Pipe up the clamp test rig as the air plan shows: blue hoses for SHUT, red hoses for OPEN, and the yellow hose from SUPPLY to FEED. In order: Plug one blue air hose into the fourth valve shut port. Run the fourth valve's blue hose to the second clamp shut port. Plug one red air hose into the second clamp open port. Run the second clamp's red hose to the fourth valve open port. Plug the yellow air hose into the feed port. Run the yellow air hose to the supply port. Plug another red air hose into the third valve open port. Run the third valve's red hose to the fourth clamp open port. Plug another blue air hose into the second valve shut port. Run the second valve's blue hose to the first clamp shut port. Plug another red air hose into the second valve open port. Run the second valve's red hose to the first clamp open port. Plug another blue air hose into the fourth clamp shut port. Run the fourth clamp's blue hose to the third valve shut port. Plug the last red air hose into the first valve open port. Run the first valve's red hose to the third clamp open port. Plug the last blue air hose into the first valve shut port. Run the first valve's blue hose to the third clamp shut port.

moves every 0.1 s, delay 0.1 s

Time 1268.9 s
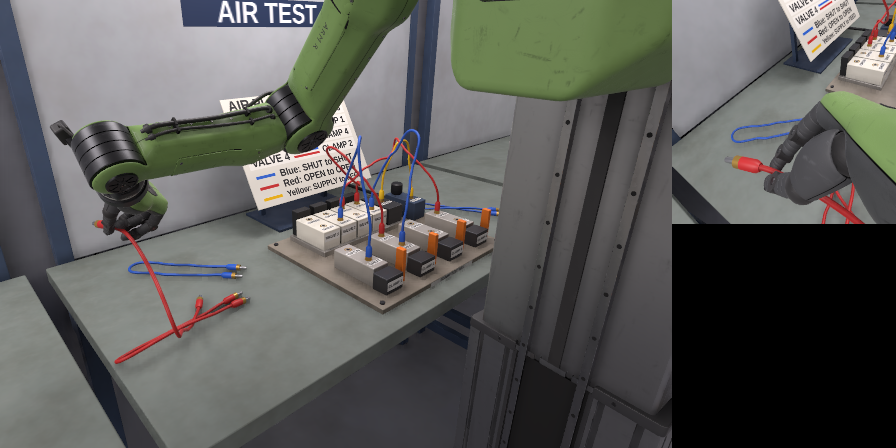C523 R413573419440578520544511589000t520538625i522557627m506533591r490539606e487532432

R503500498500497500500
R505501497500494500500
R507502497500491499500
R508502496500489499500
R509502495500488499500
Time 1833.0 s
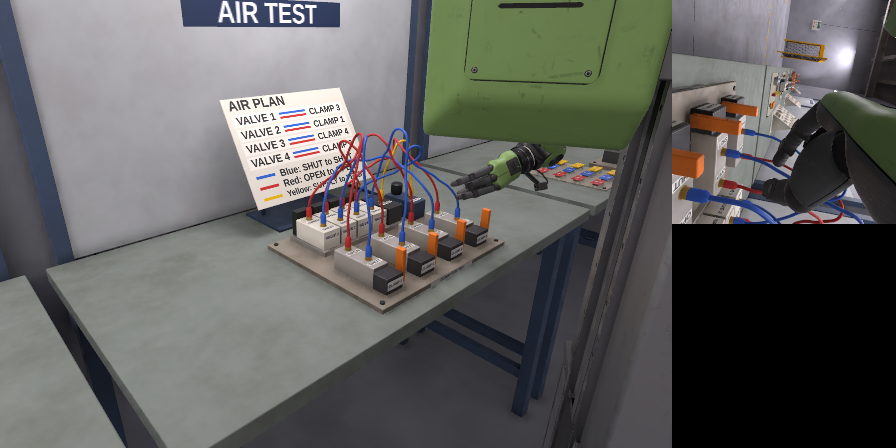C523 R574584497414545524467487407001t520532624i521563626m506533591r487585622e608513462

R510494494499498502500
R510494494499498502500
R509493493499498502500
R509493493499498502500
R508493492499497502500
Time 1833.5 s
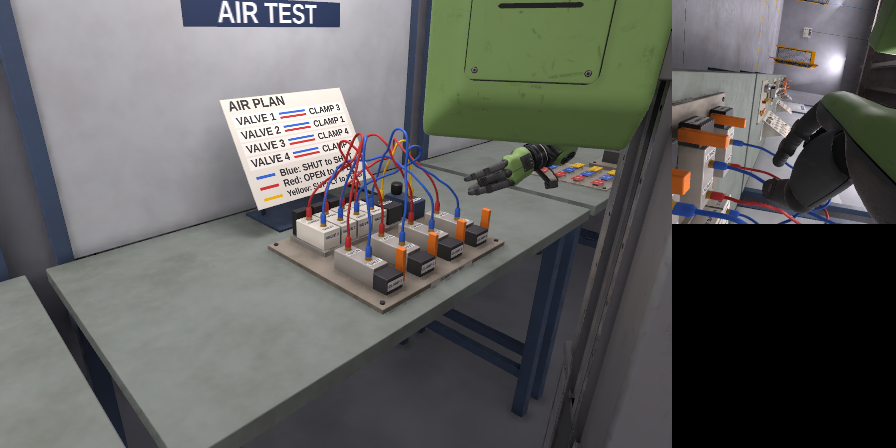C523 R579581494412542520470484406001t520532624i521563626m506533591r487585622e609513461

R508493492499497501500
R509493493499497500500
R509493494500497500500
R509494494500497500500
R509495494500498500500
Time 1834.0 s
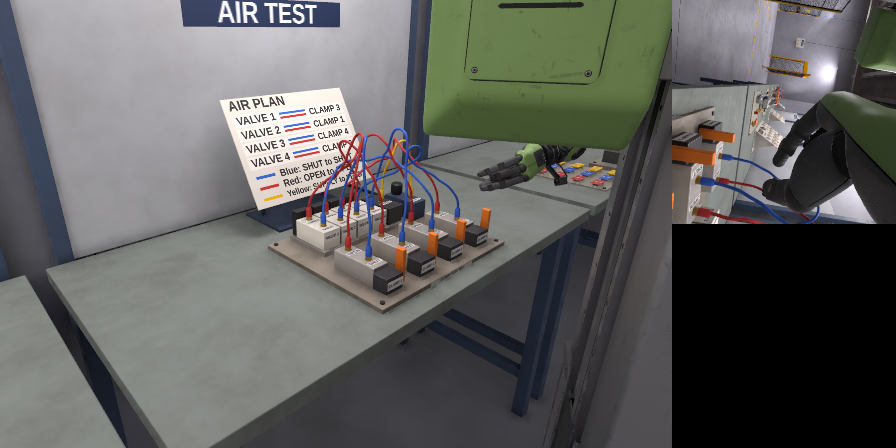C523 R584577490410541515476482405001t520532624i521563626m506533591r487585622e611511461

R508496495500498499500
R507496496500498499500
R505496497500498499500
R505497498
R504498498500499500500
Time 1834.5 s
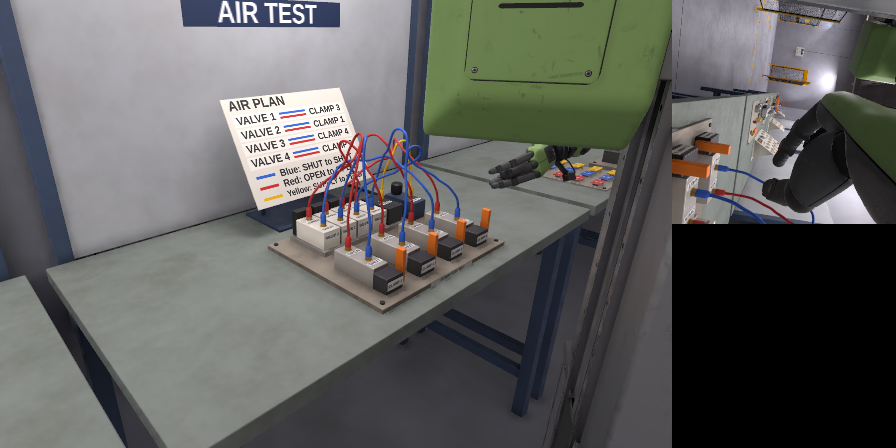C523 R588575488410542512479482404001t520532624i521563626m506533591r487585622e612508461

R503498498
R501499499500499500500
hold
hold
Rt500483500i499509500m500507510r500514499
